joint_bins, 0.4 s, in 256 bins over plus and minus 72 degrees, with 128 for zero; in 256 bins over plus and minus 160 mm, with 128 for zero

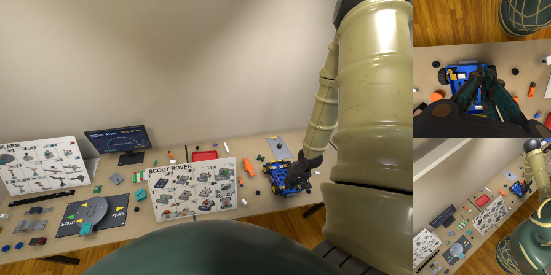R joints 123 20 -26 128 121 -12 48, 432 -490 905, 0 -1 -100, 35 94 -1, 7. Torso joints 826. Base. Camera 128 -15 1673, 66 -12 -74, -18 -98 0

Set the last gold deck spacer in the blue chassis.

125 127 128 127 129 126 128 1 128 128 128 128
